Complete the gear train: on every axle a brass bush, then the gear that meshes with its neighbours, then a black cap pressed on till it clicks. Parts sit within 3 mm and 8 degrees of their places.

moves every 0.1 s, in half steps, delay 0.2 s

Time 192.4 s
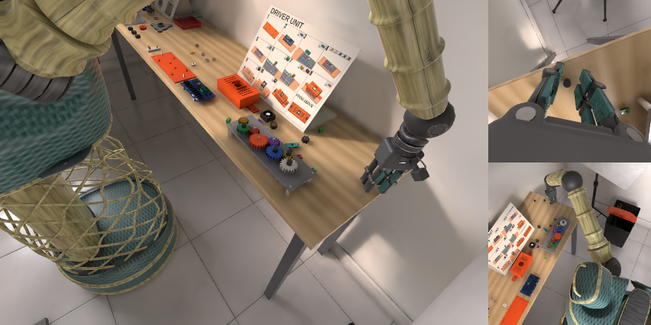C549 R601632355499600500400499503031e516489356

R500498500
hold
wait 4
R498508501
R497516502
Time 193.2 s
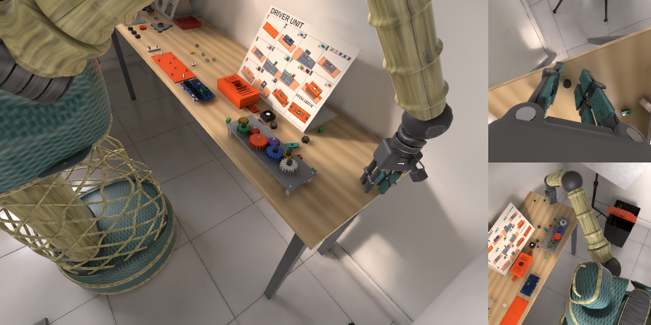C549 R601632355500600500400500503031e516489356

R498516501
R498512501
R497506500
hold
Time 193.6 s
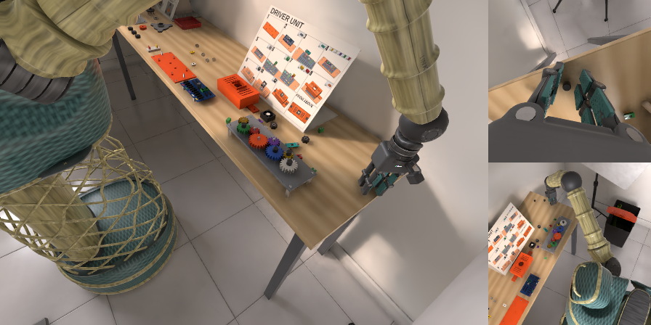C549 R601635355500600500400500503031e517491356

hold
R500498500500500500469
hold
R498500501
